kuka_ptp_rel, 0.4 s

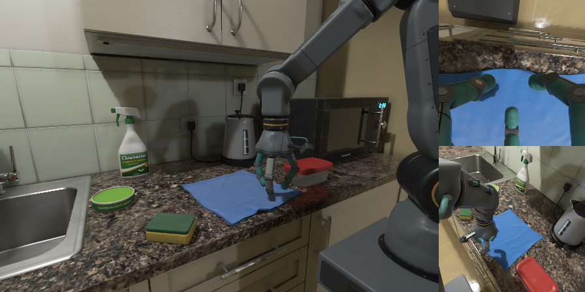R joints -39 6 128 -14 54 -41, 316 210 69, 0 0 -100, 40 92 0, 45, tips 0 -30 146, 26 15 147, -26 15 147. Torso joints 470. Camera -73 582 297, 86 -47 -22, -48 -88 -2

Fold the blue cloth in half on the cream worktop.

PTP_REL {A1 -0.01, A2 3.83, A3 2.86, A4 2.18, A5 -7.92, A6 2.96}
GRIP(45.1)
